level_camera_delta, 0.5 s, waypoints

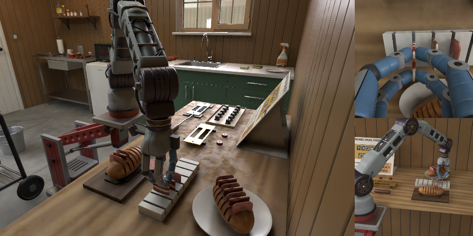R -43 361 470, 0 100 0, 45 0 89, 0, tips 18 -7 147, 18 9 146, -18 8 146, -18 -8 146. Camera 446, 0 37 93, 100 -1 0

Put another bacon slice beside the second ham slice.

R494449505t500507497i500490496m500491496r500509496
